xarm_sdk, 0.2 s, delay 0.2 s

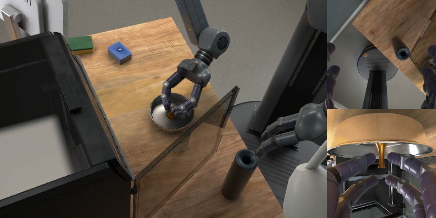R 356 -404 820, 88 -18 -44, 20 98 0, 18, tips 22 -18 176, 22 19 177, -22 16 175, -22 -16 175. L 593 -39 1159, 0 0 -100, 0 -100 0, 151, tips 22 88 176, 22 -88 176, -22 -88 176, -22 88 176. Camera 1107 -204 1907, -55 -17 -82, -39 92 7
right.set_servo_cartesian([356.0, -404.2, 819.7, -179.5, 64.1, 169.2])
right.set_gripper_position(104)
right.move_thumb(22.1, -18.3, 176.3)
right.move_index(22.1, 19.4, 176.8)
right.move_middle(-22.1, 15.8, 175.2)
right.move_ring(-22.1, -15.9, 175.2)
left.set_servo_cartesian([593.3, -39.0, 1159.1, -180.0, 0.0, 0.0])
left.set_gripper_position(850)
left.move_thumb(22.1, 87.6, 175.9)
left.move_index(22.1, -87.7, 175.8)
left.move_middle(-22.1, -87.7, 175.8)
left.move_ring(-22.1, 87.7, 175.8)

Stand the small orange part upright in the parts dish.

right.set_servo_cartesian([354.0, -403.3, 820.3, -180.7, 64.0, 168.2])
right.set_gripper_position(193)
right.move_thumb(22.1, -26.6, 175.6)
right.move_index(22.1, 26.5, 176.2)
right.move_middle(-22.1, 26.8, 176.1)
right.move_ring(-22.1, -26.9, 176.2)
left.set_servo_cartesian([593.2, -38.9, 1159.1, -180.0, 0.0, 0.0])
